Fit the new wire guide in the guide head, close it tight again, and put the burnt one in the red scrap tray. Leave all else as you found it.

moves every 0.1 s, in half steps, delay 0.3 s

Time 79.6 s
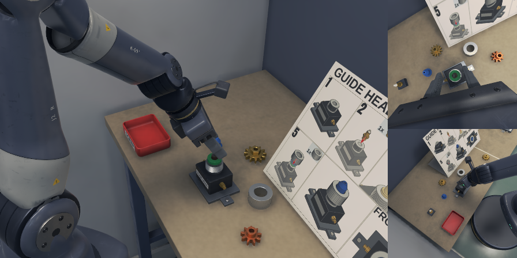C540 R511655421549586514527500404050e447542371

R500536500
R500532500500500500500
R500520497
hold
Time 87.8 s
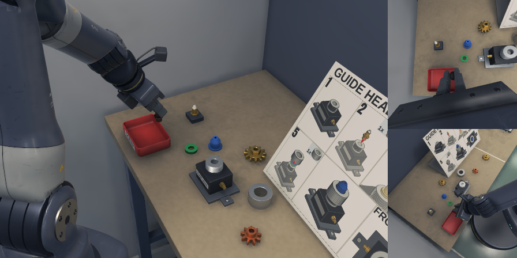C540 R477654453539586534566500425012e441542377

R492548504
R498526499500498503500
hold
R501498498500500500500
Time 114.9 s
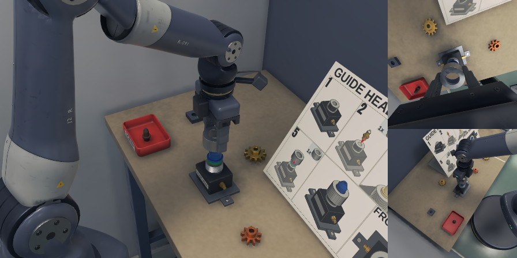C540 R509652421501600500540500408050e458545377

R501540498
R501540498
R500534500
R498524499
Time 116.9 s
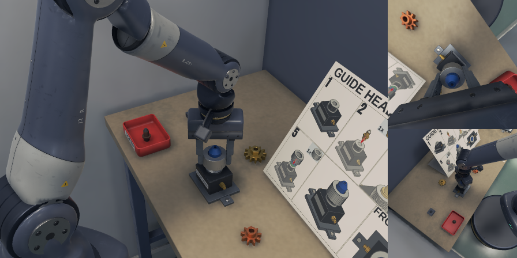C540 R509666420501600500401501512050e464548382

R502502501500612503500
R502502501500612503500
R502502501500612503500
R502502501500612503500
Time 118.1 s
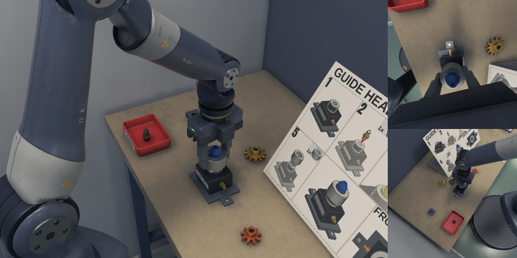C540 R509666421501600500587500548050e464548382

R501500498502536501500
hold
hold
R501500498502500501514
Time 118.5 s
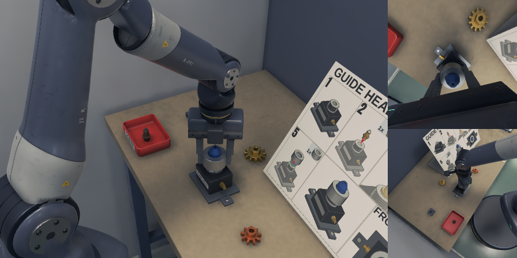C540 R509666421501600500600499492050e464548382

R501500498502500501511
hold
hold
R498500499500492500500
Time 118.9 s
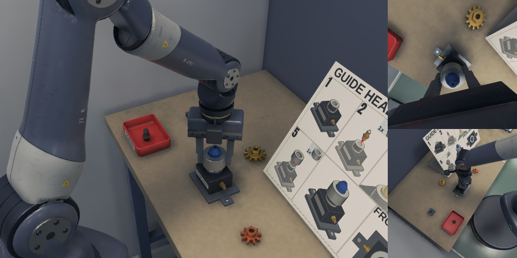C540 R509666421501600500599499490050e464548382

R498500499500454500500
R500500500500412500500
R500498500500392500500
R500498500500390500500
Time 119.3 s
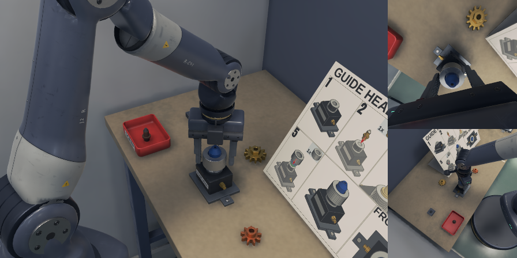C540 R509666421500600500600500496061e464548382

R500500500502390501500
R500500500502388501500
R498500499503388500500
R498498499501390498500
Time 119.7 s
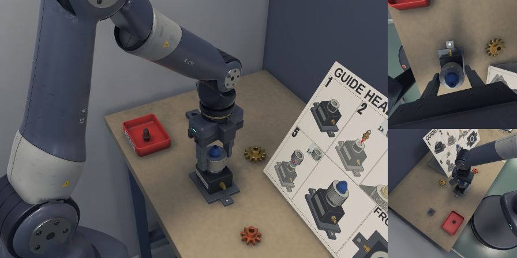C540 R509666421500600500573500568061e464548382

R501498498500390500500
R500500500500390500500
R500500500502392501500
R498500499502390501500
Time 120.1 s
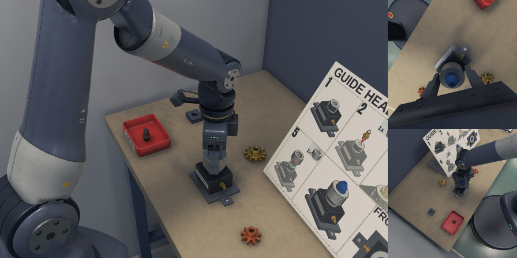C540 R509666421500600500497500600061e464548382

R500500497501390498500
R501500498501390498500
R500498500500390500500
R500498500500390500500
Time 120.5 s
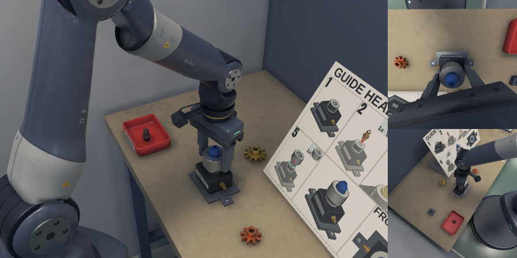C540 R509666421500600500424500565061e465548382

R498500499502388501500
R498500499502390501500
R500500500501388498500
R500498500501388498500
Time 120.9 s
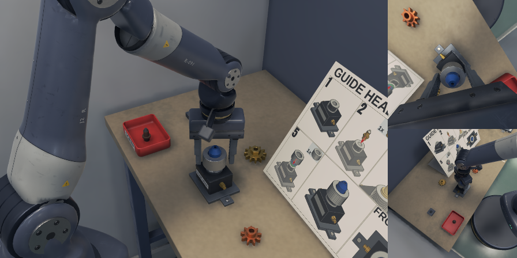C540 R509666421500600500401500487061e464548382

R500498500502390501500
R500500500502396501500
R501500498501422498500
R500500497501456498478
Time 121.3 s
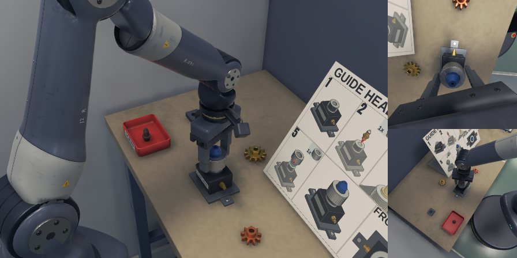C540 R509666421500600500443500418061e464548382

R498498499500482500500
hold
R500498500500500500500
R500498500500508500500
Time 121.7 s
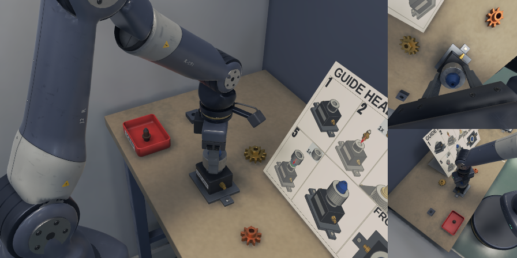C540 R509666421500600500489500401051e464548382

R500500500500546500500
R500500500500588500500
R500500500500608500500
R500500500499610502500
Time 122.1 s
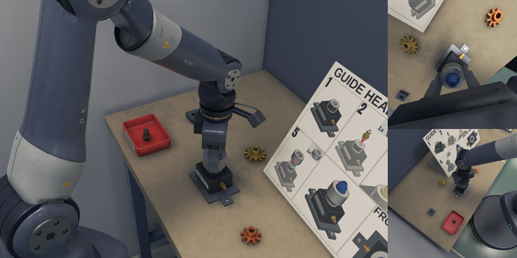C540 R509666420500600500483500401050e464548382

R500500500499610502500
R500500500499612502500
R500500500499610502500
R502500501498610503500
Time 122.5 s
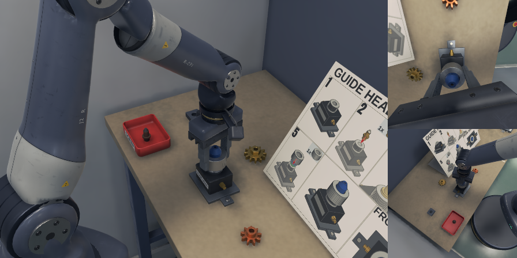C540 R509666420500600501418501443050e464548382

R502500501498610503500
R502500501498610503500
R502500501498610503500
R502500501499610502500
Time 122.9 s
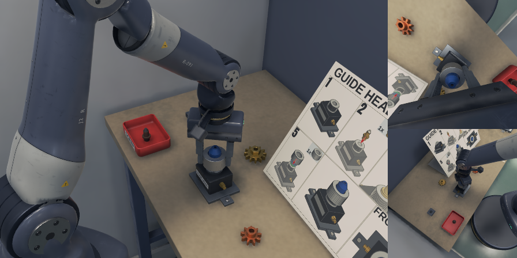C540 R509666420501600501401501513050e464548382

R502500501499610502500
R502500501500610503500
R502500501500612503500
R502500501500610503500
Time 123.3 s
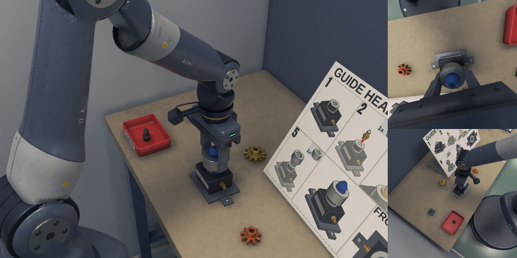C540 R509666420501600500452501588050e464548382

R502500501500610503500
R503500500500612503500
R503500500500612503500
R503500500500612503500
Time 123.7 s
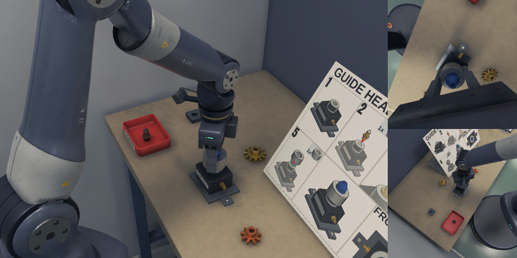C540 R509666421501600500533500595050e464548382

R501500498499610502500
R501500498500604503500
R501500498500576503500
R501498498500544503514
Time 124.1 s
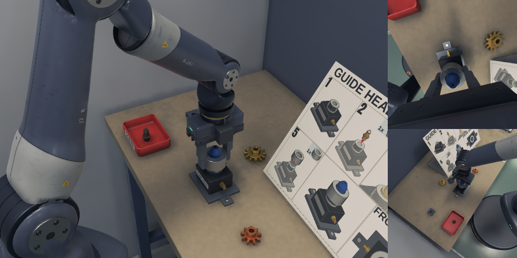C540 R509666421501600500592499538050e464548382

R501498498500520503511
hold
hold
R498500499500492500500
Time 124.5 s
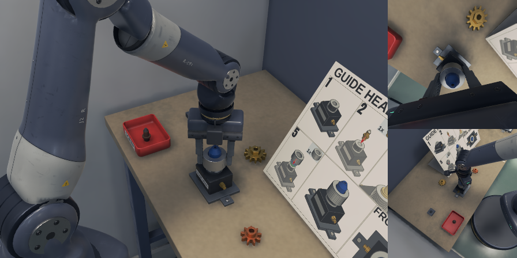C540 R509666421501600500600499491057e464548382

R498500499500452500500
R500500500500410500500
R500500500500392500500
R500500500502390501500
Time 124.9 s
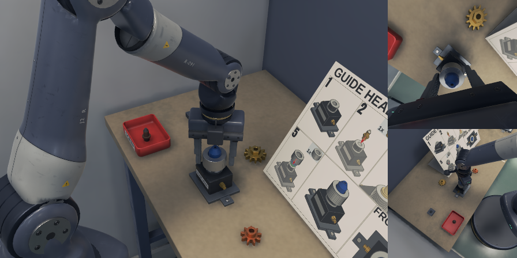C540 R509666421500600500600500496061e465548382

R498500499502390501500
R498498499503390500500
R500498500501390498500
R500500500500390500500
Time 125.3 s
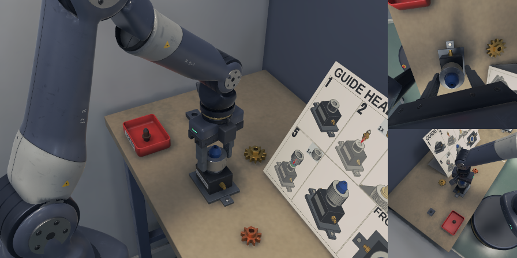C540 R509666421500600500572500569061e465549383

R500500500500388500500
R498498499502390501500
R498498499502390501500
R501500498501390498500
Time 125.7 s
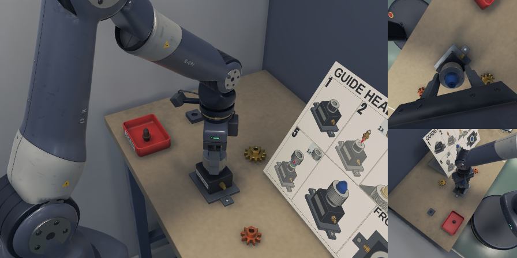C540 R509666421500600500497500600061e465549383

R501500498501390498500
R500500500502390501500
R500500500502390501500
R498500499501390498500
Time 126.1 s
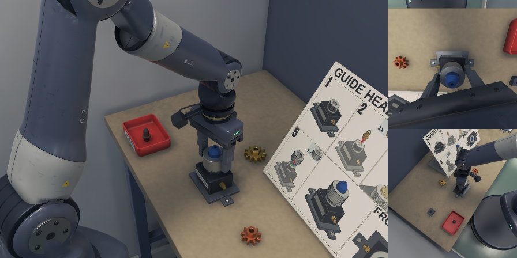C540 R509666421500600500424500565061e465548382

R498498499501390498500
R500498500500390500500
R501500498500388500500
R500500500501388498500
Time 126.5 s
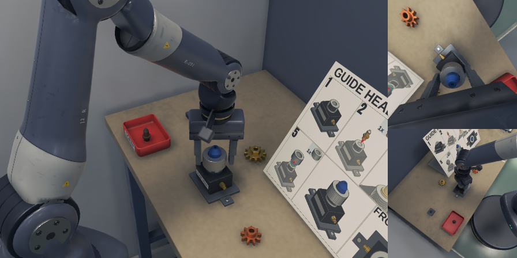C540 R509666421500600500401500487061e465548383

R498498499503390500500
R498498499502394501500
R501500498500424500500
R500500500500456500478
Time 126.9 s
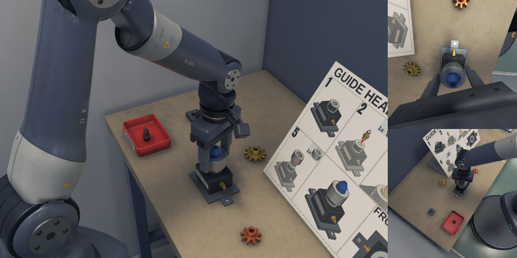C540 R509666421500600500443500418061e465548383

R500500500500482500500
hold
hold
hold
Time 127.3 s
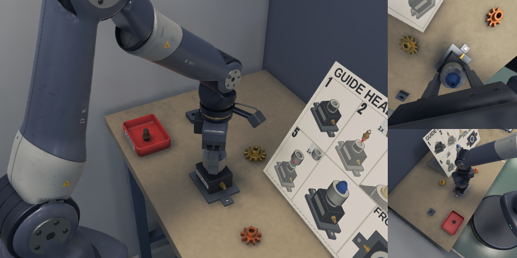C540 R509666421500600500489500401054e465549383

hold
R500500500501546498500
R500500500500592500500
R500500500500610500500
R500500500498610499500
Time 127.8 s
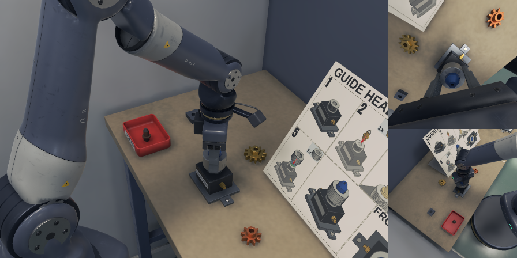C540 R509666420500600499490499401050e465549383

R500500500498610499500
R500500500497612500500
R502500501499610502500
R502500501499610502500
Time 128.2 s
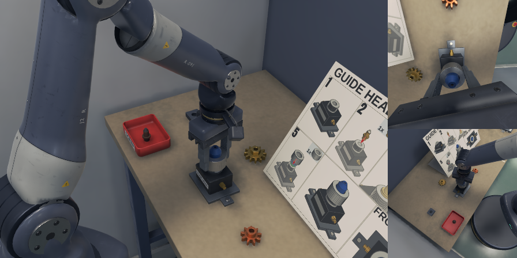C540 R509666420500600500418500443050e465548382

R502500501499610502500
R502500501499612502500
R502500501499612502500
R502500501499612502500
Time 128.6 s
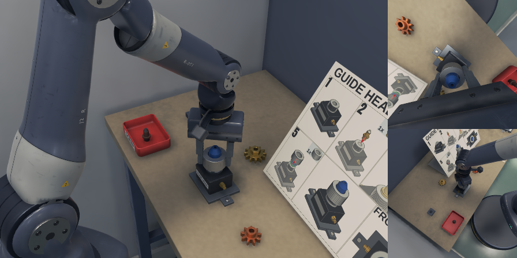C540 R509666420500600500401500512050e465548382

R502500501499612502500
R502500501499610502500
R502500501497610500500
R502500501497610500500
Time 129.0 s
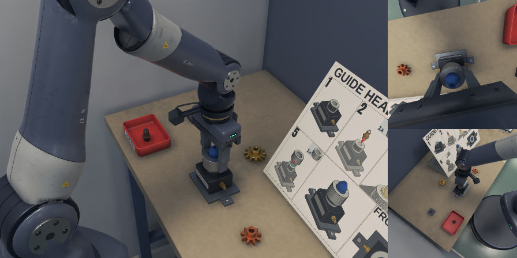C540 R509666420500600500443500582050e465548382

R502500501497612500500
R503500500498610503500
R501500498498610503500
R501500498498610503500
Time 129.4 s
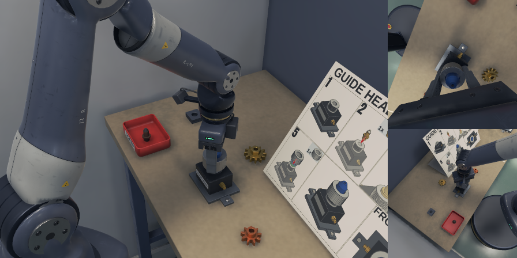C540 R509666421501600501533499594050e464548382

R500500500498610503500
R500500500498606503500
R500500500498578503500
R500500500499544504514
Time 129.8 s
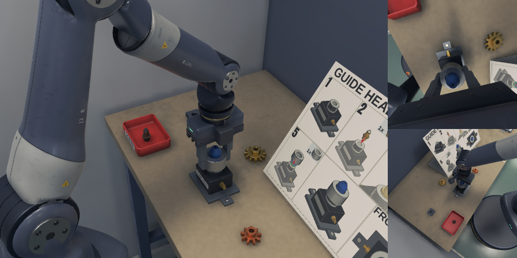C540 R509666421501600501592498539050e464548382

R500500500499520504511
hold
hold
R498498499500492500500
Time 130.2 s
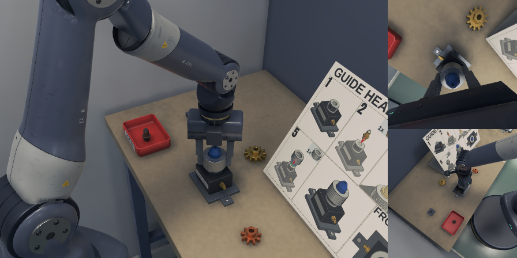C540 R509666421501600500600499491055e464548382

R501498498500452500500
R500500500500412500500
R498500499502392501500
R498500499502388501500
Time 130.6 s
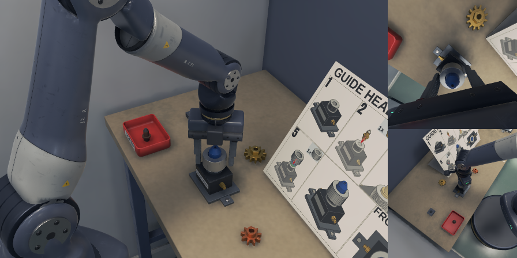C540 R509666421500600500600500496061e465548383

R501498498501390498500
R500500500501390498500
R498500499502390501500
R498500499502390501500
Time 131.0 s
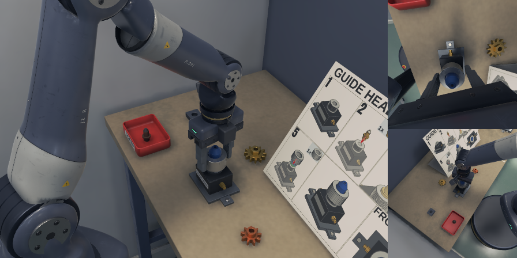C540 R509666421500600500572500569061e465549383

R501498498500388500500
R500498500501388498500
R500500500501390498500
R498500499500392500500
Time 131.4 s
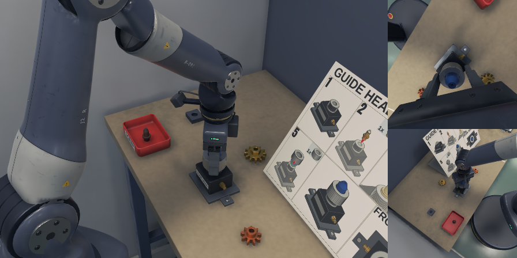C540 R509666421500600500497500600061e465549383

R498500499500390500500
R500498500502390501500
R500498500502390501500
R501500498501390498500
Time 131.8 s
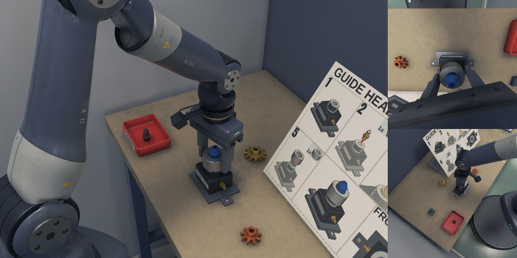C540 R509666421500600500424500565061e465549383

R501500498501392498500
R498500499500388500500
R498500499500390500500
R500498500503388500500
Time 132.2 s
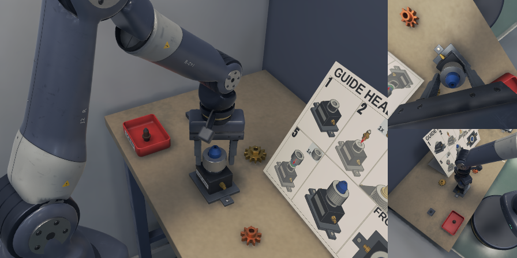C540 R509666421500600500401500487061e465549383

R500498500503388500500
R500500500500390500500
R498500499500390500500
R500500497501394498500
